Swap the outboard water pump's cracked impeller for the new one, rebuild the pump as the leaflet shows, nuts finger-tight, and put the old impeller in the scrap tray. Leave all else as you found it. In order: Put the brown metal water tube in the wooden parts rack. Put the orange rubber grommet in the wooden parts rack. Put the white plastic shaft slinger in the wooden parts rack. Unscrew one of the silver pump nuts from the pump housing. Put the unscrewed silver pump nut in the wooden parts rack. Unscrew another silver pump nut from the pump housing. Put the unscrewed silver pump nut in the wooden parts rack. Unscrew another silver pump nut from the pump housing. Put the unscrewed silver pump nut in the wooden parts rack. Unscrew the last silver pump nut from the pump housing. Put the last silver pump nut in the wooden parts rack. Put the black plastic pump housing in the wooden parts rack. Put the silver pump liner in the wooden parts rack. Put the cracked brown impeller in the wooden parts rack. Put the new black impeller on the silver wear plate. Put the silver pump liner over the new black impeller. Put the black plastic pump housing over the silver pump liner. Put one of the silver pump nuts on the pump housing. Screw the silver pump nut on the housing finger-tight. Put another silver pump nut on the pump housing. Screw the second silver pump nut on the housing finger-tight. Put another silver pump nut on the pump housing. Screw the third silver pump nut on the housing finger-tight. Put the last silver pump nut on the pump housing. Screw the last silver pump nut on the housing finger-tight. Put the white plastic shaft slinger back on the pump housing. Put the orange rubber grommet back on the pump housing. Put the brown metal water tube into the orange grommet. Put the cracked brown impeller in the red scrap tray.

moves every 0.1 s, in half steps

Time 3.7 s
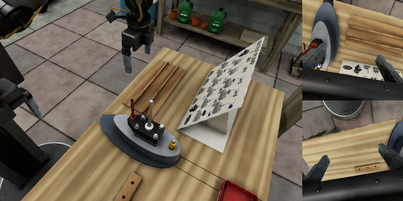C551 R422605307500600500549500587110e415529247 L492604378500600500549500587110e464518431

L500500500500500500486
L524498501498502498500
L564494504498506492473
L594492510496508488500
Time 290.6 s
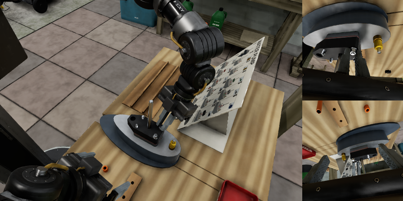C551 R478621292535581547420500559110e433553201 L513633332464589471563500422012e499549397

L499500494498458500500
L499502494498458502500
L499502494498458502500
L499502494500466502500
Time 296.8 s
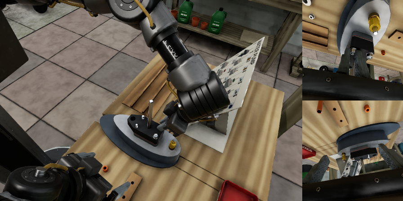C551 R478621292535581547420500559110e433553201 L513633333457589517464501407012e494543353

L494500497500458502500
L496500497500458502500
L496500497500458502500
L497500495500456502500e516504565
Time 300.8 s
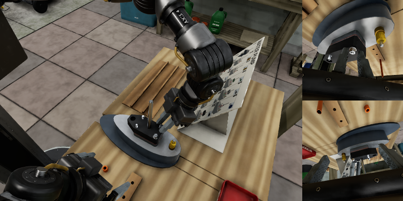C551 R478621292535581547420500559110e433553201 L512633332454588489523500403022e500544377

L500500502500542500500
L500500502500542500500
L500500502500542500500
L498500502500542500500
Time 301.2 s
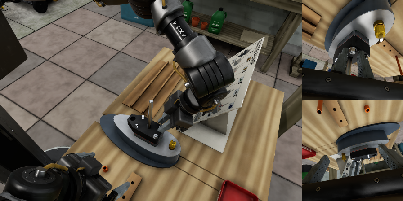C551 R478621292535581547420500559110e433553201 L512633332453588503494500400022e497542364

L498500502500544500500
L500498502500542500500
L502500500500542500500
L502500500502542500500
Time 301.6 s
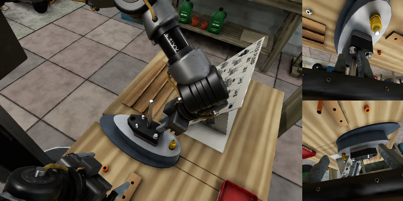C551 R478621292535581547420500559110e433553201 L512633333456588516465499406022e494540353

L502500500500542498500
L502500502500542498500
L502502502500542500500
L502502502500542500500
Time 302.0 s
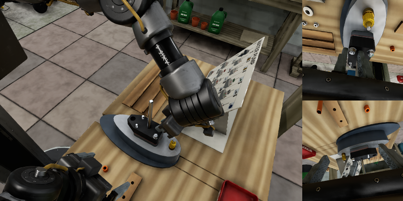C551 R478621292535581547420500559110e433553201 L513633333463588528439500421022e490540346

L502500502500542500500
L502498502502542500500
L502500502502544500500
L502500502500534500500
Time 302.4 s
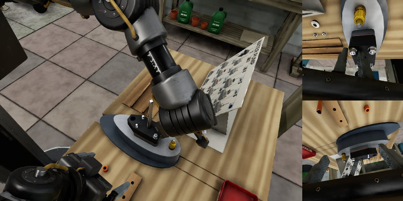C551 R478621292535581547420500559110e433553201 L513633333473588539418500443022e488540342

hold
L500500500500504500500
hold
L500500500
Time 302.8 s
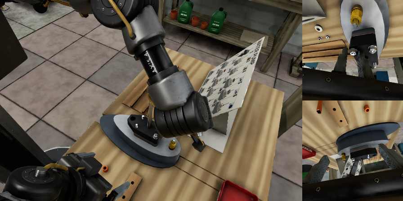C551 R478621292535581547420500559110e433553201 L513633333476588541414500449022e488539341

L500500500500500500478
hold
hold
hold
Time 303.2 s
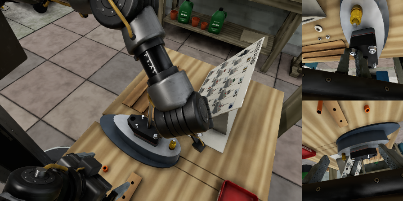C551 R478621292535581547420500559110e433553201 L513633333476588541414500449013e488539341

hold
hold
L500500502500496500500
L500500502500484498500
L498498502500468500500
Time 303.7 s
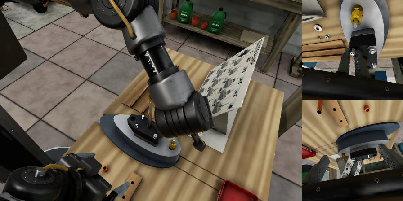C551 R478621292535581547420500559110e433553201 L513633333474588539416500446012e488539342

L498498502500460500500
L498498500500456500500
L496498499500456500500e509508520
L496498499500458500500
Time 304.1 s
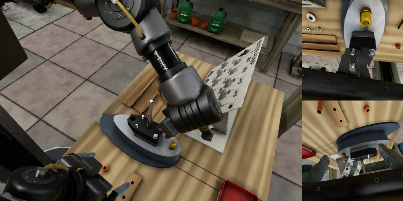C551 R478621292535581547420500559110e433553201 L513633333464588530436500424012e490542345

L496500499500458500500e512500530
L496500499500458500500
L494498499500458500500
L494498499500458502500e516498543
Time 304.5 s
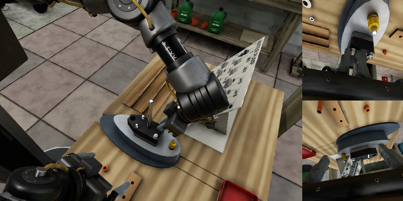C551 R478621292535581547420500559110e433553201 L513633333458589519460500408012e493542352

L494498497500456502500
L494496497500458502500
L494496497500458502500
L494496497500458502500e515500559
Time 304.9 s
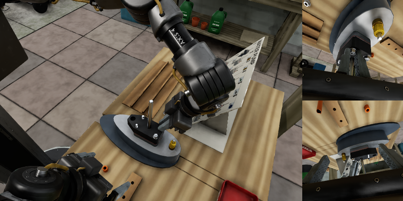C551 R478621292535581547420500559110e433553201 L513633333454589505489500401012e497543362

L494498497500458502500
L495498495500458502500
L495498495500456502500
L495498495500456502500
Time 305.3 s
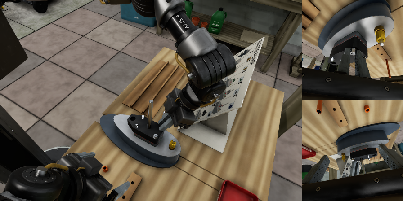C551 R478621292535581547420500559110e433553201 L513633332455589491519500402012e499544375

L495498495498458502500
L497498495498458502500
L497498493498458502500
L497500493500458502500
